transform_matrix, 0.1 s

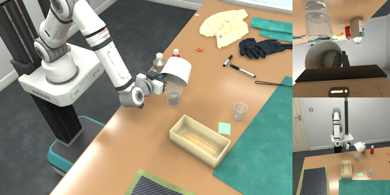R 556 120 147, 7 96 -27, -100 8 3, 6. Camera 909 -560 832, -37 57 -73, 87 49 -7
matrix: -0.049 -0.997 0.066 0.556 -0.266 0.077 0.961 0.120 -0.963 0.030 -0.269 0.147; gripper: 0.006

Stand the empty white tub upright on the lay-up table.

matrix: -0.045 -0.997 0.068 0.554 -0.291 0.078 0.953 0.115 -0.956 0.023 -0.294 0.151; gripper: 0.000
